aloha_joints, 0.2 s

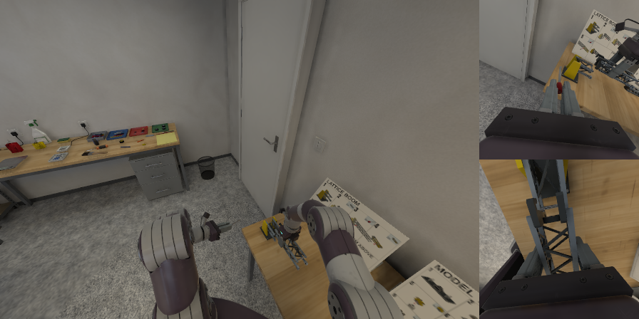R joints -23 62 8 75 0 35 154, 511 1 116, 0 0 -100, 75 -66 0, 59. L joints 46 37 85 42 -87 -69 -150, 456 301 131, 77 -54 -34, -49 -84 21, 13. Torso joints 781. Base. Camera 24 39 914, 75 34 -57, 41 -91 0
[0.805, 0.641, 1.482, 0.741, -1.514, -1.199, -2.624, 0.14, -0.399, 1.078, 0.144, 1.301, -0.004, 0.615, 2.696, 0.63, 0.781, 0.000, 0.000, 0.000]

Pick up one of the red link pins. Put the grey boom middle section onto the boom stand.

[0.806, 0.642, 1.482, 0.741, -1.514, -1.199, -2.624, 0.00, -0.398, 1.087, 0.150, 1.300, -0.004, 0.601, 2.696, 0.53, 0.781, 0.000, 0.000, 0.000]
